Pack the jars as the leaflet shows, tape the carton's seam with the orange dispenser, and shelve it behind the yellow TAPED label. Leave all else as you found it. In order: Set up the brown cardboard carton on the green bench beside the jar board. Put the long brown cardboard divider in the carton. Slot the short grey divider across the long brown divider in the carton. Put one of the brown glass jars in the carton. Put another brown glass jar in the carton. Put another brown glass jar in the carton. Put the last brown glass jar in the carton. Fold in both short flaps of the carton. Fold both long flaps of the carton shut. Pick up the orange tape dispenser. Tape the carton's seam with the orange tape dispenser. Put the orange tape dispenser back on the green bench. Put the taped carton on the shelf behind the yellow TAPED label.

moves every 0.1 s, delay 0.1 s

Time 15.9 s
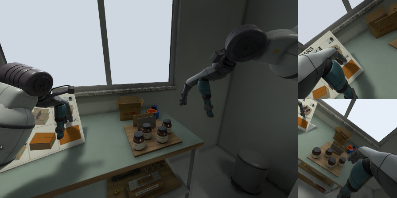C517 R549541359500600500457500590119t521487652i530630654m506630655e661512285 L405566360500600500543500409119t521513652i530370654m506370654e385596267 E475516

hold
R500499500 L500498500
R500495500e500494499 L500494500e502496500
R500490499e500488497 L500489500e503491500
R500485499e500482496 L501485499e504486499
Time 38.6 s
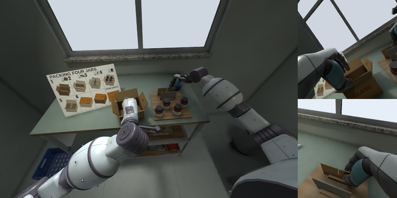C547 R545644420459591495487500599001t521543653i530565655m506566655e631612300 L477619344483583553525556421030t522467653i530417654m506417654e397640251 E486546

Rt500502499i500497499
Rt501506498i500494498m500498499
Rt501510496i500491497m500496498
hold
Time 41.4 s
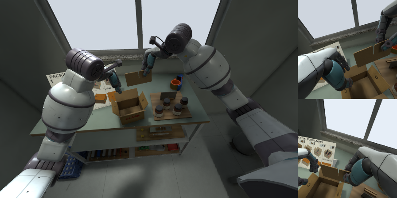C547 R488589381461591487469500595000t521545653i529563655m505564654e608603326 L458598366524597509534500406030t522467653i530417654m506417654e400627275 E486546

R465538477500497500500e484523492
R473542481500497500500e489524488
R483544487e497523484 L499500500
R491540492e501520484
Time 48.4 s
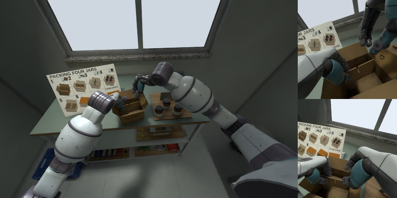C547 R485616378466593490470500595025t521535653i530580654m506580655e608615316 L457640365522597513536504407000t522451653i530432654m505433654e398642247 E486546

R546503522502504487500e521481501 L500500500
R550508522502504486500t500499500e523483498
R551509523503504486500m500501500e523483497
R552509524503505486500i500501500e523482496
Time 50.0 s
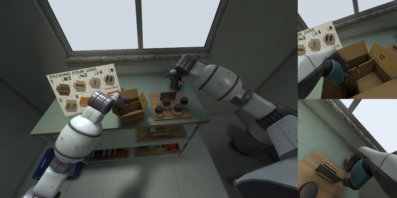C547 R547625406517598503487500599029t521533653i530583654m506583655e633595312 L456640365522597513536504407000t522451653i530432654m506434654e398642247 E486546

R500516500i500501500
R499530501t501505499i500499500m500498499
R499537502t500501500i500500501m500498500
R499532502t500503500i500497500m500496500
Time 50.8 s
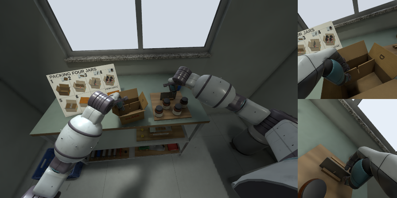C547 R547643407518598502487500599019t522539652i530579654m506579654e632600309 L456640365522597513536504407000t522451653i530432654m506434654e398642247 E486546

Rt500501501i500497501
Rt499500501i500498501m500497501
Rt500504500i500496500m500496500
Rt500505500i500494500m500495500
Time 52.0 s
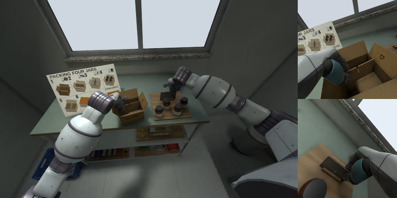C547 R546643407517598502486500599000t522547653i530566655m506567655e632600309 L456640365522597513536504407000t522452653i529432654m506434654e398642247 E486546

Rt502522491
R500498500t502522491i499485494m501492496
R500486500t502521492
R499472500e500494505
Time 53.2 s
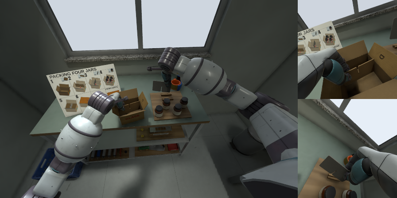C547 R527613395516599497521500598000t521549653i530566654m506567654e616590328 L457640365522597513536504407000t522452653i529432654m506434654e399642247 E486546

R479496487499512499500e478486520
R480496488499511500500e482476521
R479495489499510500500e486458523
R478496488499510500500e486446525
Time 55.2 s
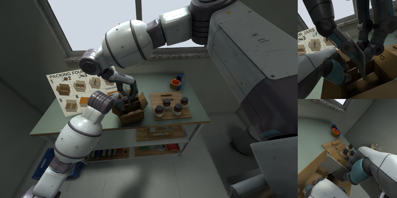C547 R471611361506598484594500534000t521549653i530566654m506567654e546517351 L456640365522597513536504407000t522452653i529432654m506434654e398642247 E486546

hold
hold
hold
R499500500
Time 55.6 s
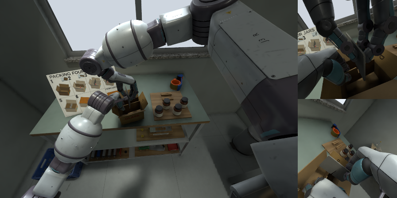C547 R471611361506599484594500534000t521549653i530566654m506567654e547518351 L457640365522597513536504407000t522452653i529432654m506434654e398642247 E486546

hold
hold
R502503500500500499500e497497499 L500500499500503500500
R505506500500500497500t503522491e494493498 L500500499500505500500
R505507500500500497500e493491497 L499500499500506500500
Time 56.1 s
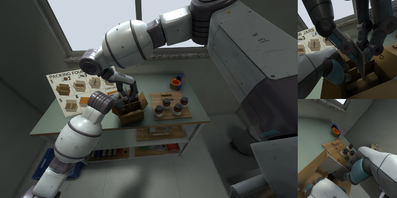C547 R472612361507598484594499534000t521549653i530566654m506567654e545516351 L457640365523597512533504406000t522452653i529432654m506434654e397642247 E486546

R505507499500500497500e493492497 L499500499500506500500
hold
R502502499
hold
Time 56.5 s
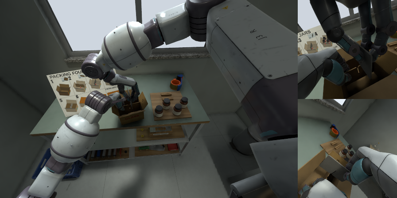C547 R474615361510598484594496534000t522549653i530566654m506567654e543515351 L456640365523597511527504404000t522452653i529432654m506434654e395641246 E486546

R500500501
hold
hold
R500501500501500500500
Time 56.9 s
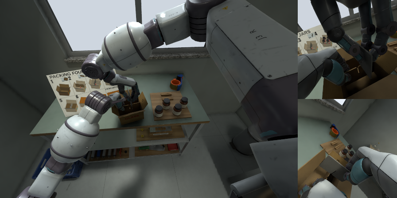C547 R474615362510598484594496534000t522549653i530566654m506567654e543515351 L456640365523597511527504404000t522452653i529432654m506434654e395641246 E486546

R500502500
R499504500
R499505500
R499508500
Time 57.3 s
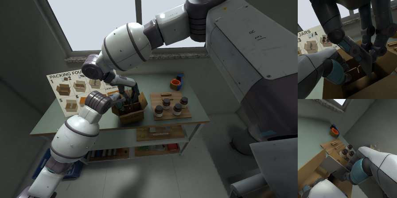C547 R473616362510598485594496534000t522549653i530566654m506567654e543516351 L456640365523597511527504404000t522452653i529432654m506434654e395641246 E486546

R500511501
R500514501
R500514501
R500514500
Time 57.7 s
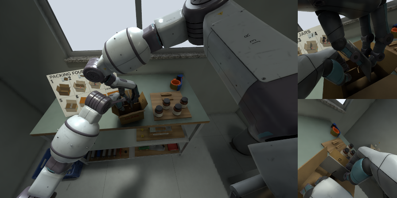C547 R473621362510598485594496534000t522549653i530566654m506567654e542519351 L456640365523597511527504404000t522452653i529432654m506434654e395641246 E486546

R500514500
R500514500 L500503500
R500515500 L500506500
R500516499 L500507500
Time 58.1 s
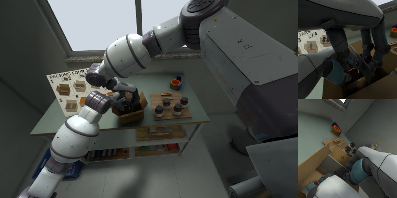C547 R473627362510598485594496534000t522549653i530566654m506567654e541523352 L456641365523597511527504404000t522452653i529432654m506434654e395641246 E486546

R500515499 L500505500
R500509499 L500503500
R500503500
hold
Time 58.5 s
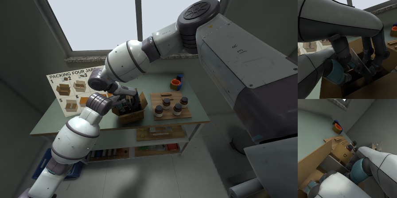C547 R473632362510598485594496534000t522549653i530566654m506567654e540525352 L456643365523597511527504404000t522452653i529432654m506434654e395642245 E486546

hold
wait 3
R501500500
hold
hold
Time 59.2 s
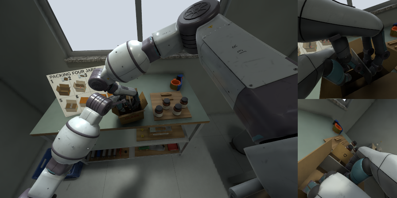C547 R473632362510598485594496534000t522549653i530566654m506567654e540525352 L456643365523597511527504404000t522452653i529432654m506434654e395642245 E486546

hold
Lt500495499i500504499m500502500
Lt499500500i500501500m500501500
Lt500501500i500499500m500499500
hold
Lt500500499i500499500m500498500
Lt500501500i500498500m500498500
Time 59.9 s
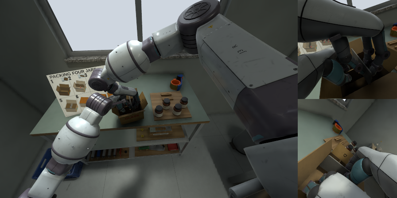C547 R473632362510598485594496534000t522549653i530566654m506567654e540525352 L456643365523597511527504404001t522454653i529431655m506432654e395642245 E486546

Lt500505500i500494500m500495500
Lt500509500i500491500m500491500
Lm500491500
Lt500505500
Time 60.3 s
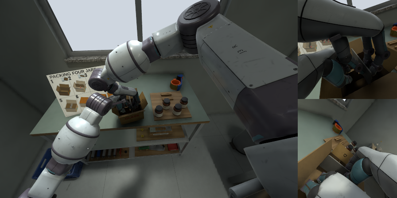C547 R473632362510598485594496534000t522549653i530566654m506567654e540525352 L456643365523597511527504404017t521461653i529423655m506424654e395642245 E486546

hold
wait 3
Rt504521492m500492496
hold
L499495500502500497500
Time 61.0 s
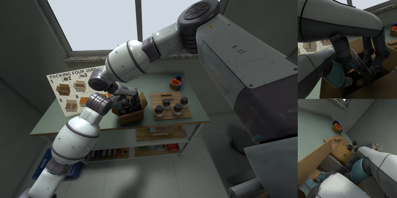C547 R473632362510598485594496534000t522549653i530566654m506567654e540525352 L456643365523597511527504404020t521463653i529421655m506422654e395642245 E486546

L496486499506499491500
L492478497509499487500
L487472495511499485500
L484468495511498484500
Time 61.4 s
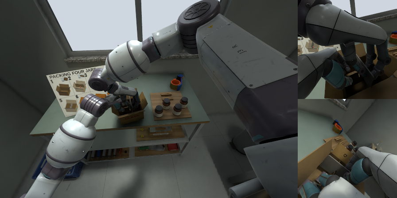C547 R473632362510598485594496534000t522549653i530566654m506566654e540525352 L455636365535591520529510405020t522463653i529421655m506422654e393643237 E486546

L483466495511498484500e490502473
L480468492510499486500
L474472486506500490500
R498500500 L468477480502501495500
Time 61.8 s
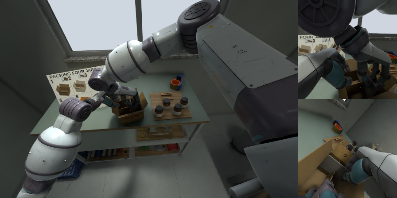C547 R473632362510598485594496534000t522549653i530566654m506566654e540525352 L448622362552578533534517407020t522463653i529421655m506422654e388642226 E486546

R496501499 L464481475498502500500
R495503498 L462487472494503503500
R495503497 L462489471493503504500
R496503498e494499499 L462490470494502504500
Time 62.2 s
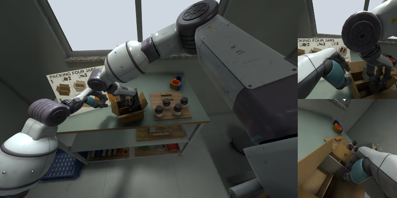C547 R472632361510598485594496534000t522549653i530566654m506566654e539526352 L431614349552581528531513406020t522463653i529421655m506422654e374633216 E486546

R496503498 L464491467495501504500
L465494465494501503500
L465495465494501503500
R500500500 L473496473496501503500
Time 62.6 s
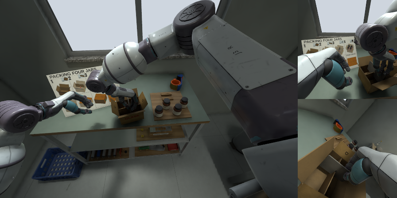C547 R471633360510598485594496534000t522549653i530566654m506566654e537526352 L418611337549584522529508405020t522463653i529421655m506422654e362621201 E486546

L487498487
L497501497
L500501501499500500500
hold
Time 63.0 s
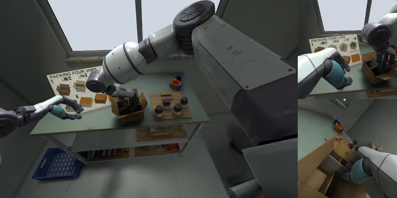C547 R470633360510598485594496534000t522549653i530566654m506566654e537526352 L413611331548586520529506404020t522463653i529421655m506422654e360618197 E486546

hold
hold
hold
hold
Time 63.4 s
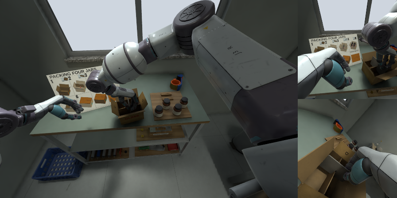C547 R471633360510598485594496534000t522549653i530566654m506566654e537526352 L413610331548586519529506404020t522463653i529421655m506422654e360618198 E486546

hold
hold
R501501500t502521492
R501502501
R501505500
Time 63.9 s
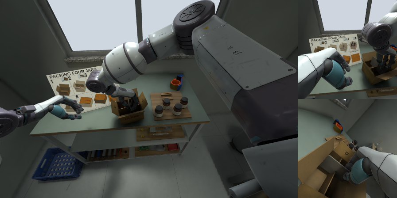C547 R471633360510598485594496534000t522549653i530566654m506566654e537526352 L413611331548586519529506404020t522463653i529421655m506422654e360618197 E486546

R500506500
R500507500
R500506500
R500504500
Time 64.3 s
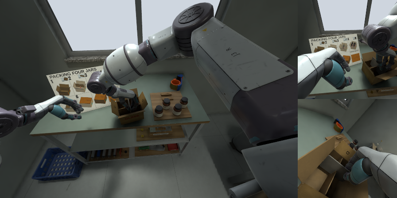C547 R471636361510598485594496534000t522549653i530566654m506566654e537528352 L413611331548586519529506404020t522463653i529421655m506422654e360618197 E486546

hold
R500501500
hold
R500502500
R499508500
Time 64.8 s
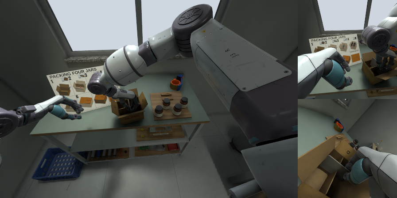C547 R471636361510598485594496534000t521549653i530566654m506566654e537528352 L413611331548586519529506404020t522463653i529421655m506422654e360618198 E486546

R499515500
R500520500
R500517501
R500513500
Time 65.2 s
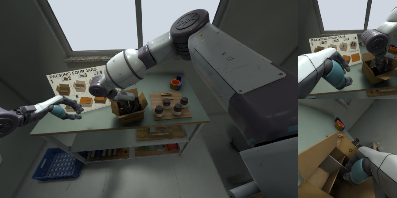C547 R471643360510598485594496534000t521549653i530566654m506566654e535533352 L413611331548586519529506404020t522463653i529421655m506422654e360618197 E486546

R500509500
hold
hold
R501502500
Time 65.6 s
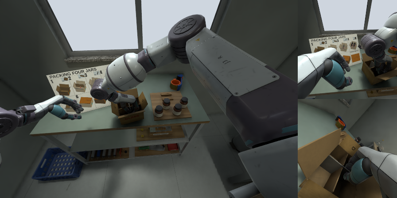C547 R471645361510598485594496534000t521549653i530566654m506566654e535534353 L413611331548586519529506404020t522463653i529421655m506422654e360618198 E486546

hold
R500500500
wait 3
Rt502518493i499488495m500493497
Rt501508498i500495498m500497499
Rt500499500i501500500m501500500
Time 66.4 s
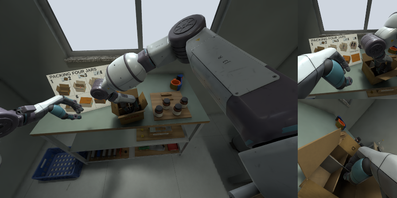C547 R471645361510598485594496534000t521549653i529566654m505566654e535534353 L413611331548586519529506404020t522463653i529421655m506422654e360618197 E486546

Ri500501500m500501500
Ri500501500m500501500
Rt500500499m500501500
Rt500498500i500502500m500503500
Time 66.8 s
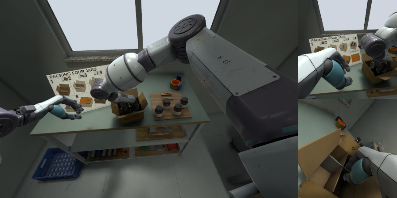C547 R471645361510598485594496534001t521547653i530568655m506568654e535534353 L413611331548586519529506404020t522463653i529421655m506422654e360618197 E486546

Rt500494500i500508500m500507500
Rt500489500i500512499m500510500
Rt500491500i500509500
Rt500495500m500505500
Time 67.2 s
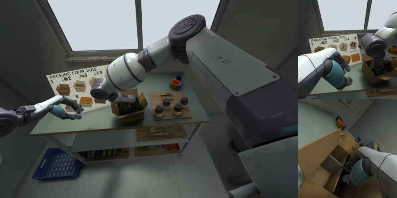C547 R471645361510598485594496534019t521538653i530578654m506577654e535534353 L413611331548586519529506404020t522463653i529421655m506422654e360618197 E486546

hold
hold
R500490500
R500477501
R500460502
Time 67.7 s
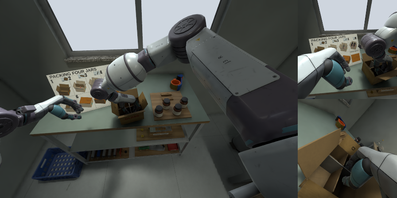C547 R471643360510598485594496534022t521536653i530579655m506579654e536531352 L413611331548586519529506404020t522463653i529421655m506422654e360618197 E486546

R500448501
R501440501
R501440500e512462494
R500459500
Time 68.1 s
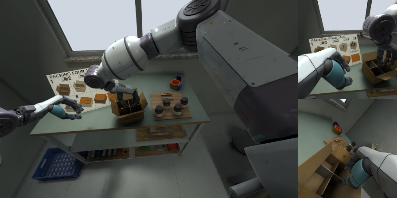C547 R471621361509598485594496534022t521536653i530579655m506579654e541517351 L413610331548586519529506404020t522463653i529421655m506422654e360618198 E486546

R500483500
R500499501
R500501502500500500500
R500500501
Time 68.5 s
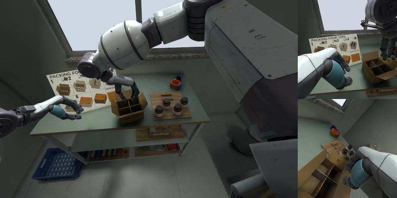C547 R471613361510598485594496534022t521536653i530579655m506579654e542514350 L413610331548586519529506404020t522463653i529421655m506422654e360618197 E486546

Rt500497501i500505501m500498499
Rt500484503i498520503m501485487
Rt500469503i495533502m502477466
Rt500458499i493543497m502477452
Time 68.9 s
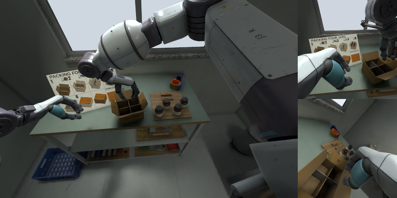C547 R471613361509598485594496534032t521528655i529591657m506570647e542514350 L413610331548586519529506404020t522463653i529421655m506422654e360618198 E486546

Rt501467497i494532495m502492456
Rt500478496i496518496m501498473
Rm500501488
Rm500500495
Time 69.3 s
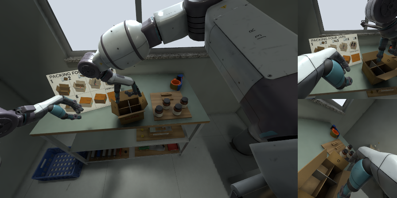C547 R471613361510598485594496534082t522489653i522629653m508555596e542514350 L413610331548586519529506404020t522463653i529421655m506422654e360618197 E486546

Rm500500498
R501500500t500504501i500499500
R519503507501502501500i500496501e513489498
R542506515503505502500t500505501i500495501e530480497
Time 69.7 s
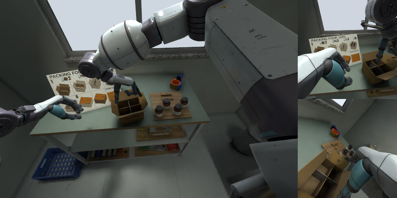C547 R474614362509599485594496533081t521490653i522628653m508554593e544513350 L413610331548586519529506404020t522463653i529421655m506422654e360618197 E486546

R558508521504507502500t500506500i500493501e545485498
R562511521504507502500t500503501i500494502m500500499e552497499
R561509521505507502500t500510502i500488502m500500497e554499497
R560510518505506502500t500502500i500496500m500500499e553500495
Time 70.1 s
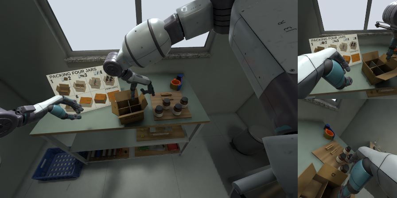C547 R498617372504600491597498524071t521495654i522619655m508554592e564509349 L412610331548586520529506404020t522463653i529421655m506422654e359618197 E486546

R559511517504506501500t500505499i500495499m500500501e552502494
R558507520505507502500t500504499i500497499e550501491
R558509520505507502500t500508499i500492499e549503489
R557509518505506501500t500510500i500490500e549509488
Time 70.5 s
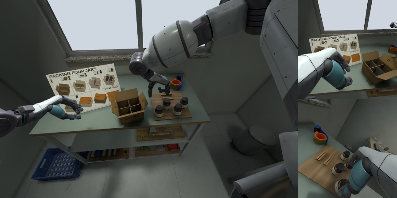C547 R523621380500600497599500514060t521503653i522611655m508554593e587509345 L413610330548586520529506404020t522463653i529421655m506422654e360617197 E486546

R540508511503504501500t500510500i500495500e535512491
R517504504501502500500t500504500i500495500e516508496
Rt500503500
R497502499t500503500i500494500m500500499
